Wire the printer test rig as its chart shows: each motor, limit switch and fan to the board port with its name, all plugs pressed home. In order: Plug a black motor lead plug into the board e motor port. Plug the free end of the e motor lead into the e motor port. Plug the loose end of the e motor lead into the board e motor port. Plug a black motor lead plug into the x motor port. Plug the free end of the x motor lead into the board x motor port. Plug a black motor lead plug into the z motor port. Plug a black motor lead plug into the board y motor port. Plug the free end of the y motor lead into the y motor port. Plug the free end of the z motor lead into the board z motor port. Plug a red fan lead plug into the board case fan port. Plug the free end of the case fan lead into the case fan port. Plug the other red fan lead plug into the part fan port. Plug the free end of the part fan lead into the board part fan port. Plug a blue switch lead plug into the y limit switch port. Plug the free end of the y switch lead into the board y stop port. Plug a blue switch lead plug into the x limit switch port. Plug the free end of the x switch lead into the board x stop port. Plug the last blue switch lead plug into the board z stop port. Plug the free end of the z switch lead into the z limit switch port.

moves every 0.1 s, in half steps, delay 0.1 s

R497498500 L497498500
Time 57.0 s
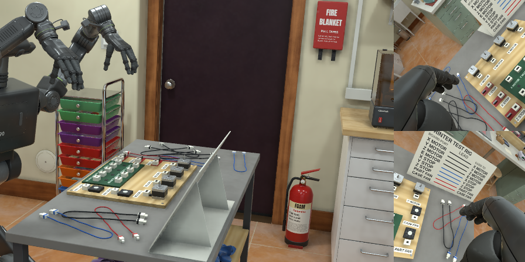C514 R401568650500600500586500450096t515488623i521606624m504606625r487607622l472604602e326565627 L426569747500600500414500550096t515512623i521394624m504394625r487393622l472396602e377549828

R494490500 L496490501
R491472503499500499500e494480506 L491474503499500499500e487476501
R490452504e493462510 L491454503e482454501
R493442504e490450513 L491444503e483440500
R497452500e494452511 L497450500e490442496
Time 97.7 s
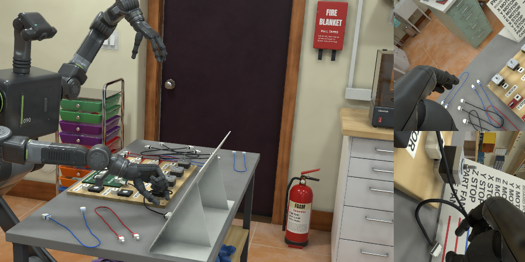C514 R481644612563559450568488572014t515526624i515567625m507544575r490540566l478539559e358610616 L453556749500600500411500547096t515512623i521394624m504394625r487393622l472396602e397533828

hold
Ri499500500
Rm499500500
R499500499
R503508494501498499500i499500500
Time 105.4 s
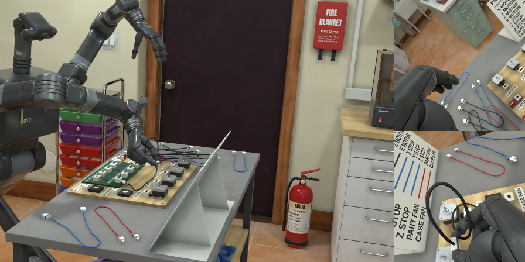C514 R472632664577560478456526414003t507534624i519559626m506545563r489543556l478542551e388576653 L453556750500600500411500547096t515512623i521394624m504394625r487393622l472396602e397533827

R497536506470474507500t510523492i501478490e504534496
R497526503482484504500t509521494i500480492e504526499
R497514500t509514497i500487496r500501499l500500499e503516500
R497500500497498500500e500504500
hold
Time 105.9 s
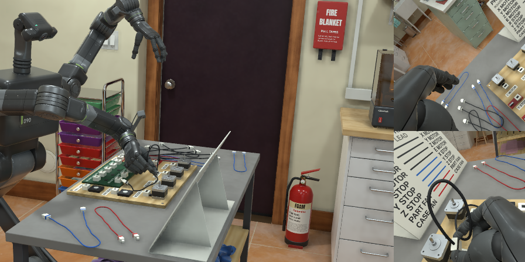C514 R471641667578560481478496402005t509532625i516559626m506545563r489543556l478542551e389584651 L453556750500600500411500547096t515512623i521394624m504394625r487393622l472396602e397533827

Ri502485495
hold
hold
hold
R497498497
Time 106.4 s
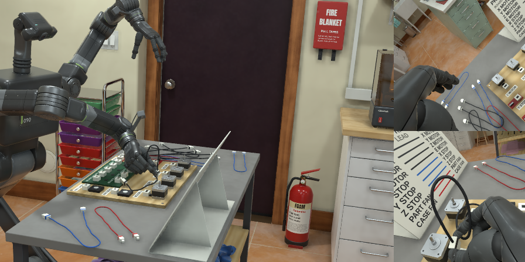C514 R471641667578560481479496402006t512532625i516560626m506545563r490544556l478542550e389584651 L453556750500600500411500547096t515512623i521394624m504394625r487393622l472396602e397533827

hold
hold
hold
hold
hold
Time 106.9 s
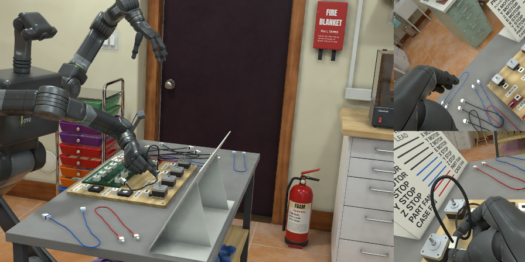C514 R471641667578560481479496402006t512532625i516560626m506545563r490544556l478542550e389584651 L453556750500600500411500547096t515512623i521394624m504394625r487393622l472396602e397533827

hold
hold
hold
hold
hold
